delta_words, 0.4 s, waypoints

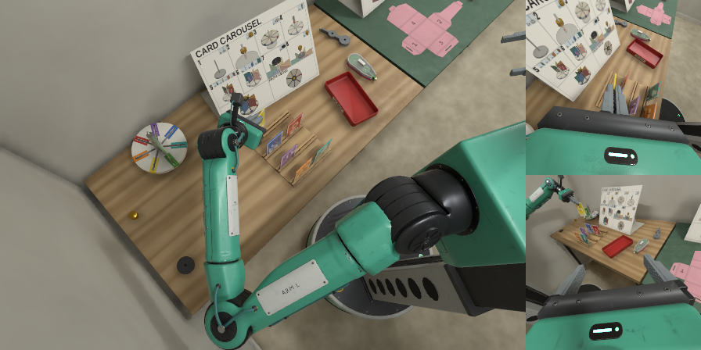R 710 730 613, -94 35 5, 7 5 100, 110. L -16 760 423, 40 63 66, 86 0 -52, 2. Base. Camera 1767, 0 95 32, 100 0 0

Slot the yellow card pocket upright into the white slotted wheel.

R right 0 L left 153 down 2 near 29 ccw 9 close 2 B500500500
